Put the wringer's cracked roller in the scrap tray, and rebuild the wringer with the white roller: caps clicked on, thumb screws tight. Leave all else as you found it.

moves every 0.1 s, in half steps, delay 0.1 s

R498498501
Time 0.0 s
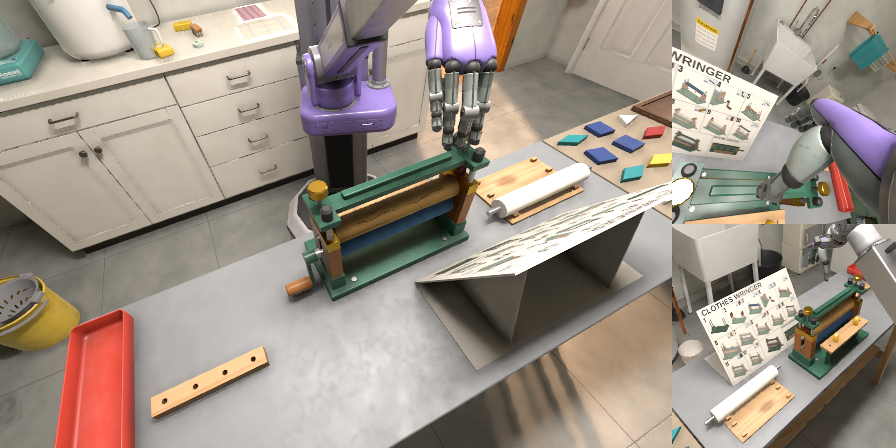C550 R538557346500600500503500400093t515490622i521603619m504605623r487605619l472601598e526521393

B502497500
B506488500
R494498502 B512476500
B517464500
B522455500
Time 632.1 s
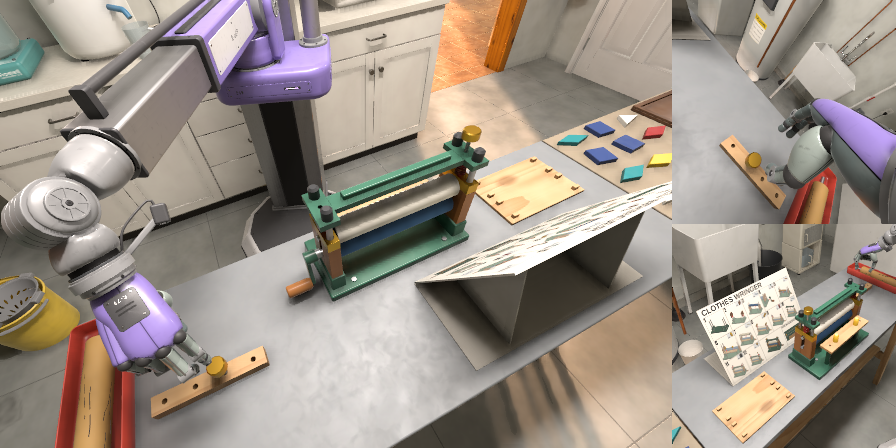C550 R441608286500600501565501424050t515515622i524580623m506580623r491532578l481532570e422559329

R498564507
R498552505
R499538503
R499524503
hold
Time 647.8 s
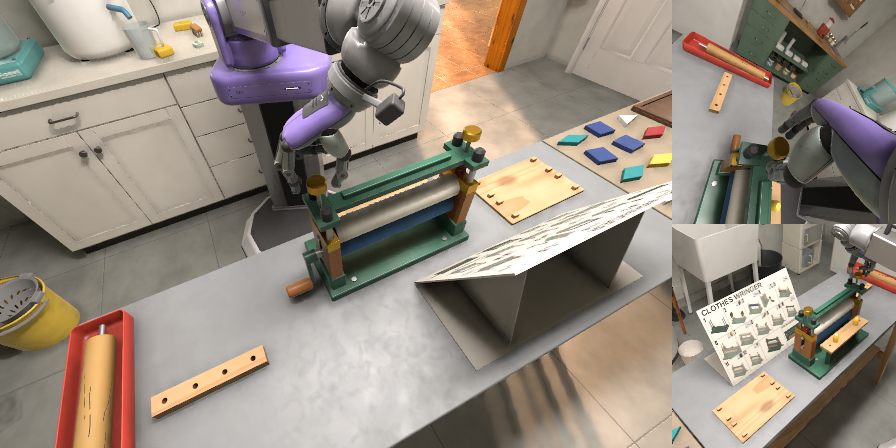C550 R487576337500600499400500498046t515517622i523578623m506578623r492530575l482532567e502530363

R498496501500478500500r500501501
R500498500500468500500
R501498502500458500500l500500501
R499498503499444498500
R499498503499434498500l500500501
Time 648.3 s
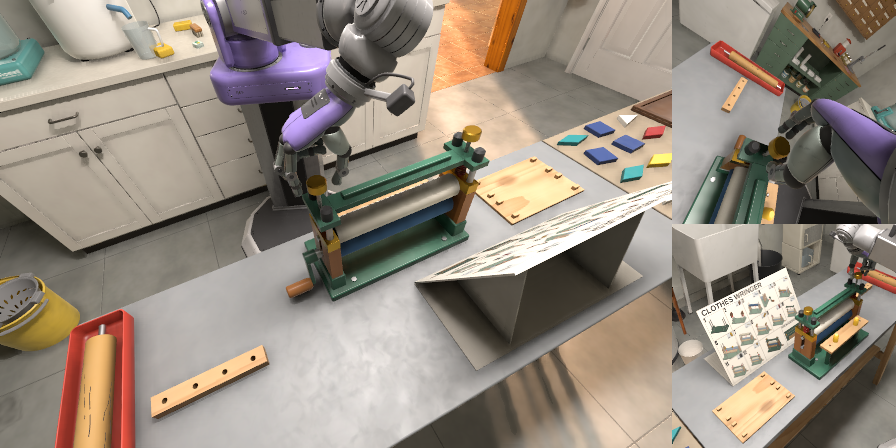C550 R487576337500600500404500471046t515517622i523578623m506578623r491531578l482532569e499530371

R499498503500430500500
R498498501498430501500
R496500501497432499500
R496500501499432498500
R496498501499430498500
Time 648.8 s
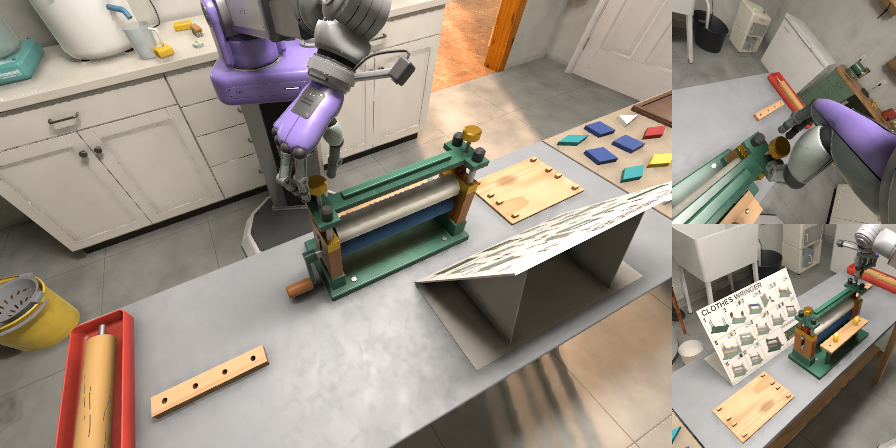C550 R487576337500600500434500425046t515517622i523578623m506578623r491531578l482532570e490531381

R498498501499430498500
R496500501499432498500
R496500501499432498500
R496498501499430498500
R498498501499430498500
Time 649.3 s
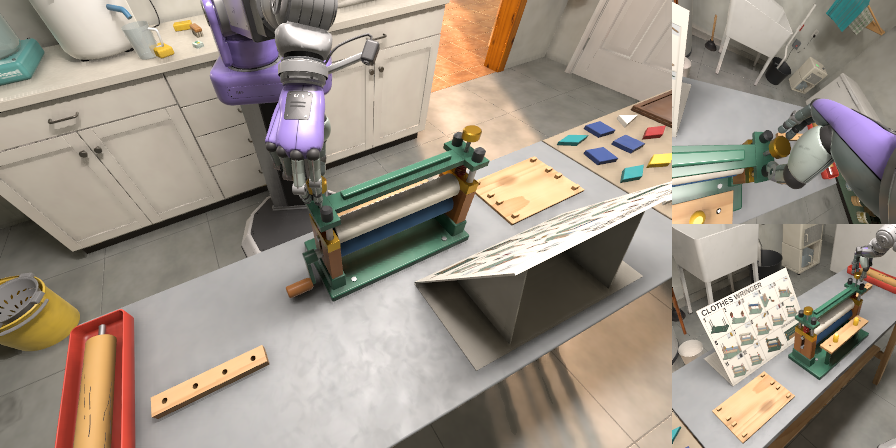C550 R487577337500600501490501401046t515517622i523578623m506578623r491531578l482532570e476531387

R498498501499430498500
R498498501499432498500
R498496501501432497500
R498496501501430497500
R498498501501430497500
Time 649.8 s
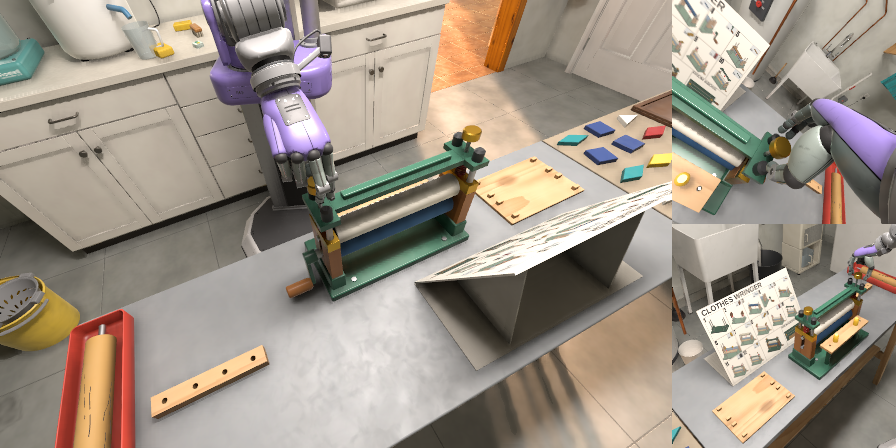C550 R487576337499600500549501413046t515517622i523578623m506578623r491531578l482532570e464531383

R498498501501430497500
R496498501501430497500
R496498501501436497500
R497498503502448499500
R499498503502462499500
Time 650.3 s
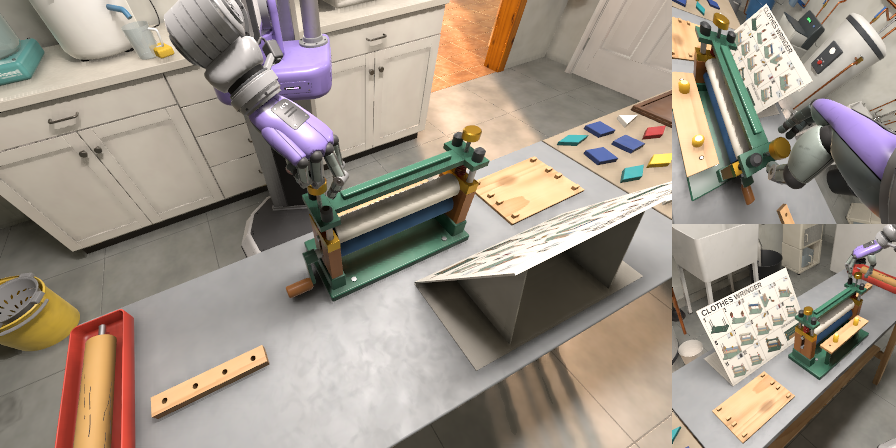C550 R487576337499600500590500457046t515517622i523578623m506578623r491531578l482532570e456531370

R498498501502472499500
R498498501502482499500
R498498501
hold
hold
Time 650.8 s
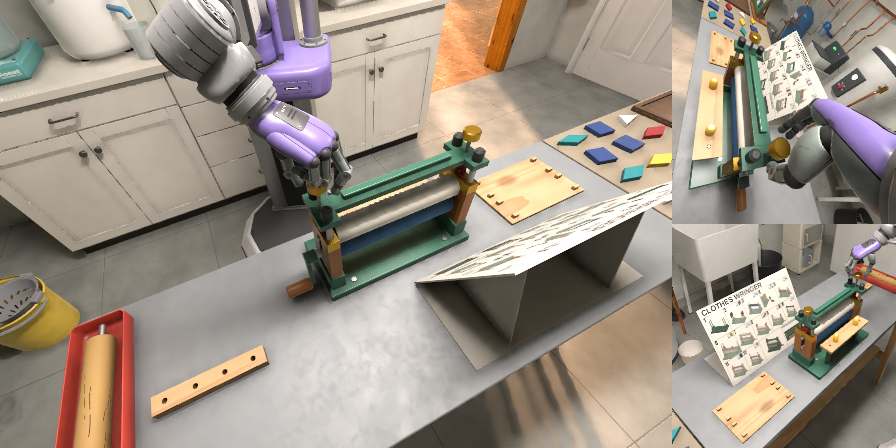C550 R487576337499600500598501478046t515517622i523578623m506578623r491531578l482532570e455530364

hold
hold
R496500501
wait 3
Rt500503500i500496500m500496500
Rt500506500i500493500m500492500
Rt500509500i500490500m500490500
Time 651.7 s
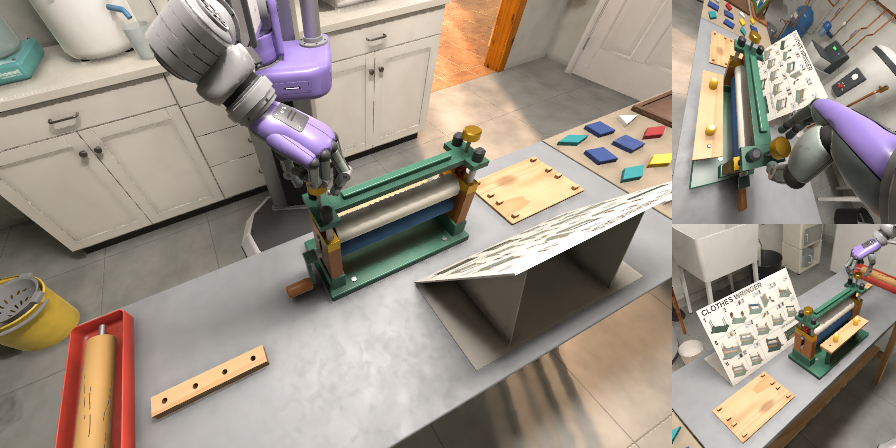C550 R487577337500600501597501478044t515518622i523577623m506577623r491531578l482532570e455531364

Rt500510500i500492500m500489500
Rt500510500i500493500m500494500
Rt501502499i500496499m500497498
Rt502513495i499491498m500491496r500499497l501500498
Rt503524490i498486496m500486494r500499496l502499496
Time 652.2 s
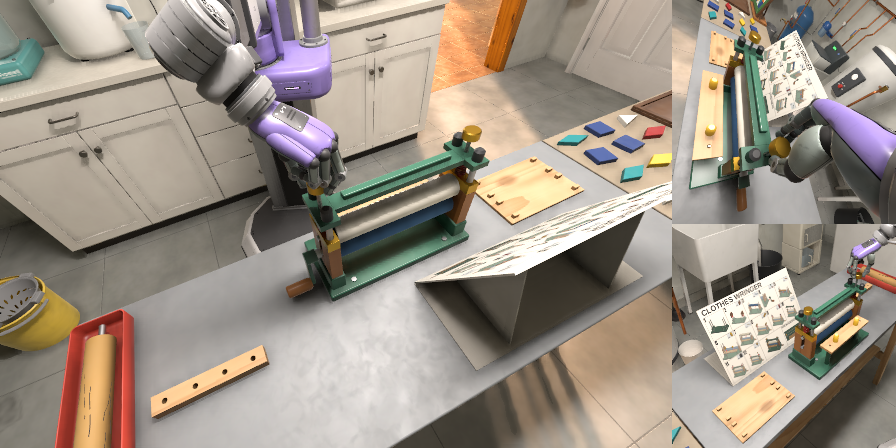C550 R487576337500600501597501478027t515525622i523567623m506568624r491531578l482532570e455531364

R499498503500504500500r500499496
R499496503497512499500t502518494i499490498m499490496r500499496l502499496
R499496503497522499500m499490496r500499496l501499496
R499496503500532500500r500499496l501499496
R499496503500538500500t503520493m500489496r500499496l501499496
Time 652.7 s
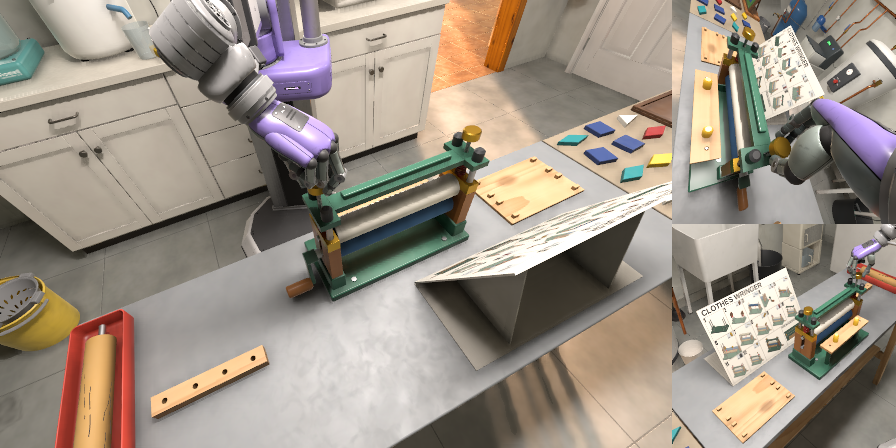C550 R487577337500600500594500467025t515526621i524566623m506566623r492530572l483531563e455531368

R499496503500540500500t503523492i498488497m500488495r500499496
R496496501498540501500t504526490i498487496m500486494r500499496l500500498
R496496501498542501500t504527489i498486496r500499496
R496496501498542501500r500500496l500501499
R498498501500540500500t503523491i498488497m499487495l500501499
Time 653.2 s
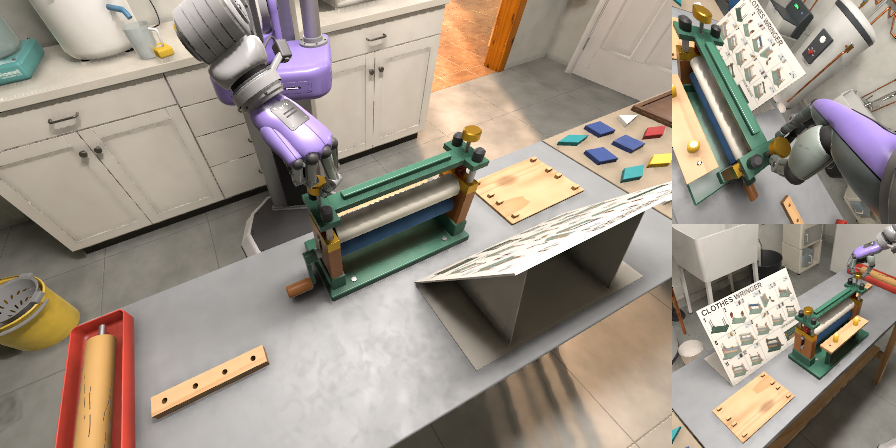C550 R487577337500600500579500439024t515527621i524565623m507566623r492528568l483530559e458531375

R498498501500540500500t503525490i498487496m499486494r500500497l500501499
R499498503500540500500t503523491i498488497m499487495r500500497
R499498503498540501500t503518494i499491498m500490496
R498498501498540501500t503520493i499490498m500489496r500501498l501500500
R499498503500540500500t503522492i498488497m499488495
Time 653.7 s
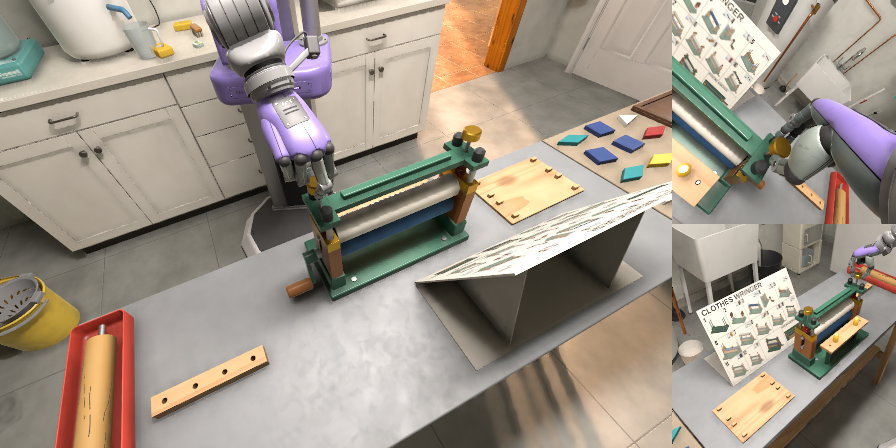C550 R487577337500600500549500413024t515527621i524566623m506566623r492528564l483531556e464532383

R499498503500540500500t504525490i498486496m499486494
R499498503500540500500t504526489m499485494
R499498503500542500500i498486496
R499498503500540500500
R499498503498540501500
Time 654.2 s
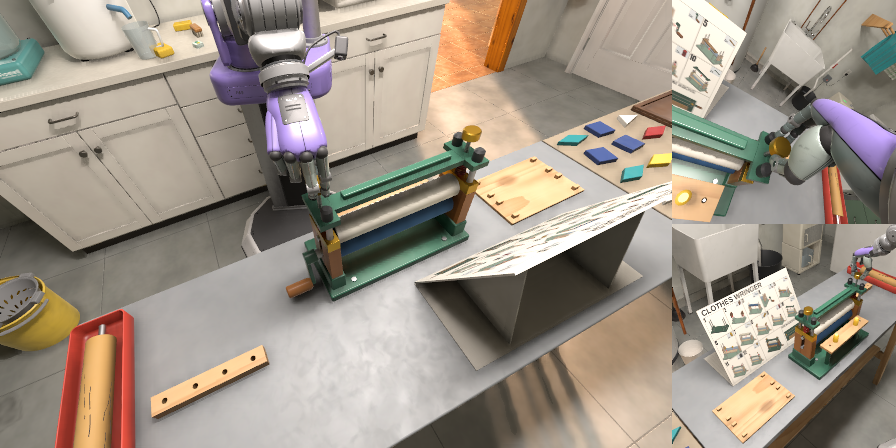C550 R487577337500600500519500402024t515527621i524566623m505566623r492529564l483531556e469532386

R499498503501540502500
R498498501501540502500
R498498501500540500500
R498496501500540500500
R499496503500540500500
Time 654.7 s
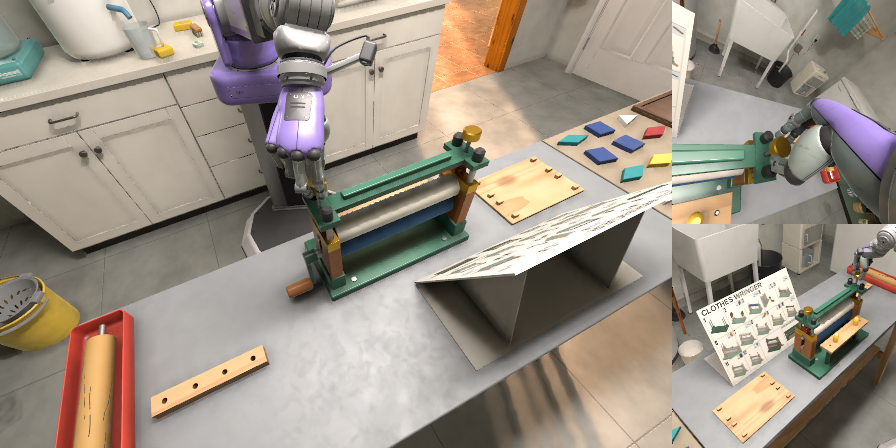C550 R487577337500600500483500401024t515527621i524566623m505566623r492529564l483531556e478532387

R499496503501540502500
R497496503503540501500
R499496503502540499500
R497498503500542500500
R499498503500540500500
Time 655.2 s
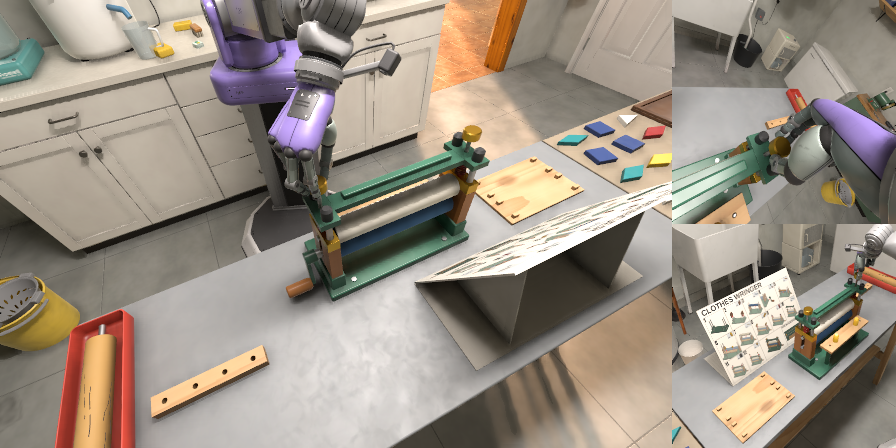C550 R487577337500600500449500414024t515527621i524566623m505566623r492529564l483531556e486531384

R498496501503540501500
R496496501502540499500
R496496501500540500500
R496498501500540500500
R498498501501540502500
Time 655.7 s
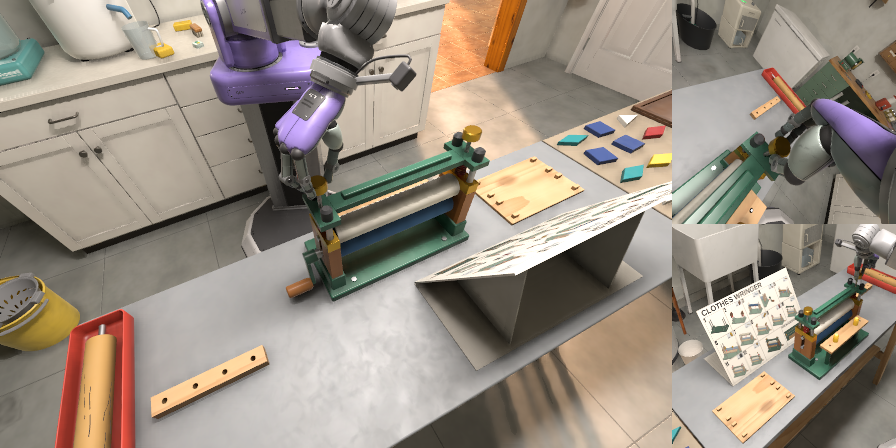C550 R487577337500600500422500438024t516527621i524566623m505566622r492529564l483531556e494531379

R498496501502540499500
R498496501502540499500
R499496503500540500500
R499496503500540500500
R498498501500540500500t502526490i497485496m501487495
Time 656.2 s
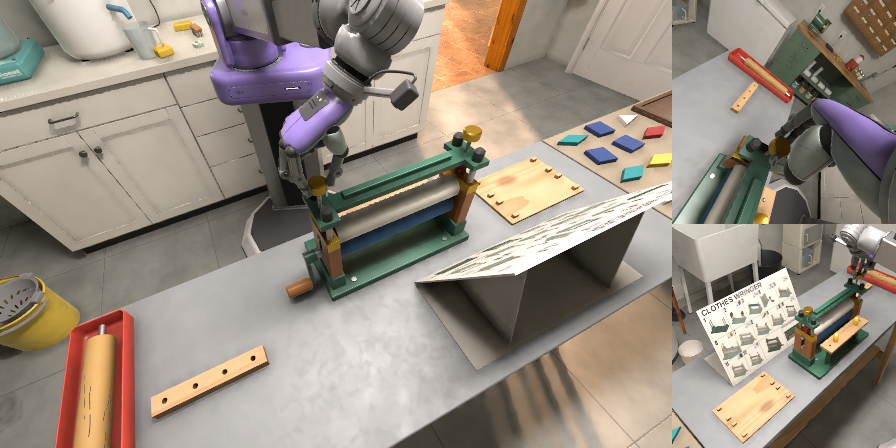C550 R487577337500600500405500469023t516527621i524566623m505565622r492529564l483531556e500531370

R500496500502536499500
R500496500502528499500
R498496501500518500500
R497496503500508500500
hold
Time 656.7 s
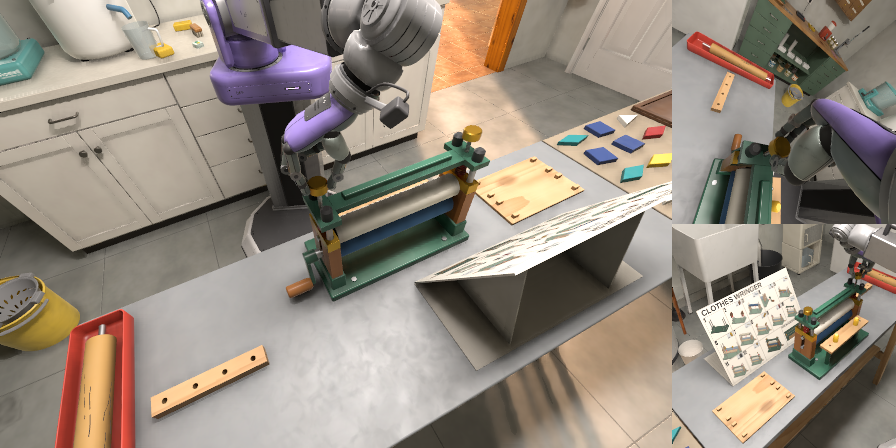C550 R487577336500600500400500497024t514527621i524566623m507566623r492529564l483531556e502531363

hold
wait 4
Rt505526490m499486494
hold
hold
Rt502514496i499492498m500493497
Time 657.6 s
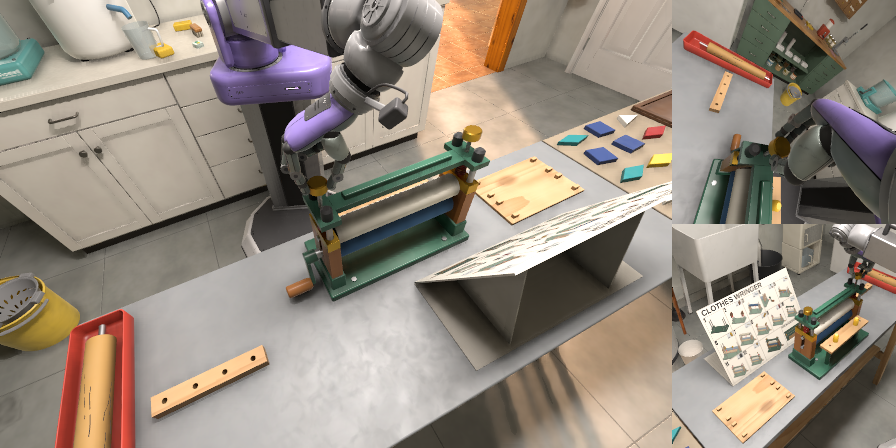C550 R487577337500600500400500498024t515527621i524566623m506566623r492529564l483531556e502531363

Rt499500500i500499500m501500500r500500501
R498494501t499500500i500501500m500501500r500500499
Rt499500500m500501500r500500499
Rt500500499i500501500m500501500r500500499
Rt500499500
Rt500496500i500505500m500505500r500500501l500500501
Rt500493500i500508500m500508500r499501507l499500505
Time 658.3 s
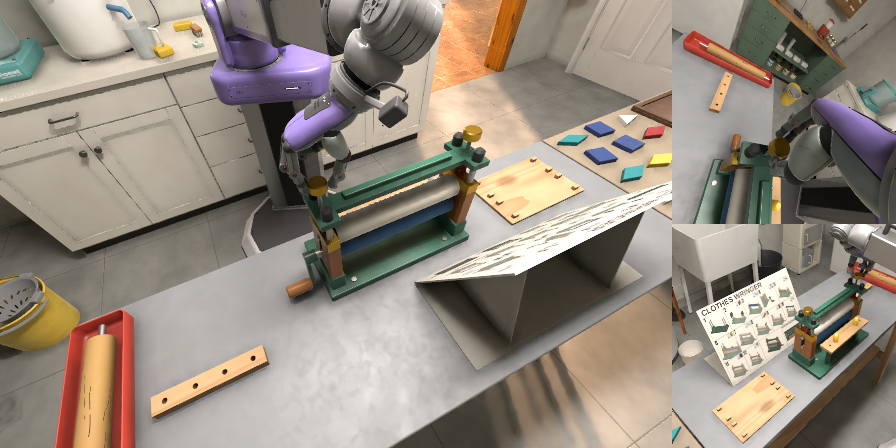C550 R487576337500600500400500498030t515524621i524568623m506569623r492529564l483531556e502530362

Rt500493500i500508500m500508500r499501506
Ri500505500l500501509
Rt500498501r500502507l500501507
Rr500501507l500501505
R497498503500496500500
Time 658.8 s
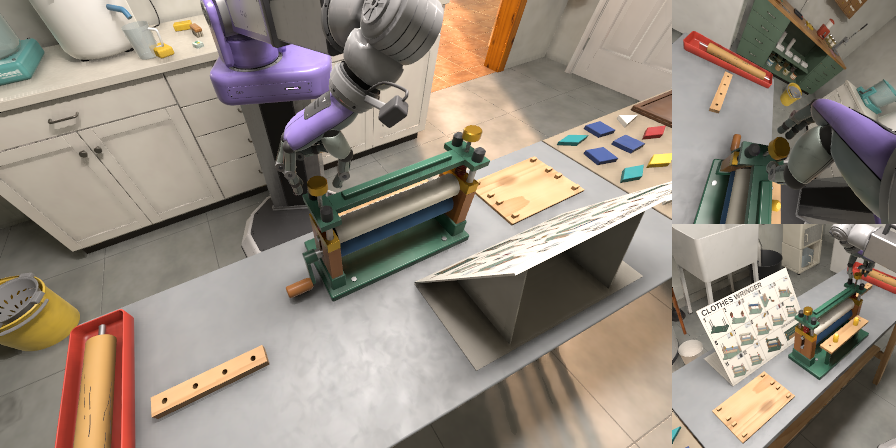C550 R487576336500600500400500498046t514517622i524577623m506578623r492530573l482531565e502530362

R497498503500490500500i500501500l500501504
R499500503499480498500r500501501
R499500503499468498500
R497498503500456500500
R497496503500444500500l500500501
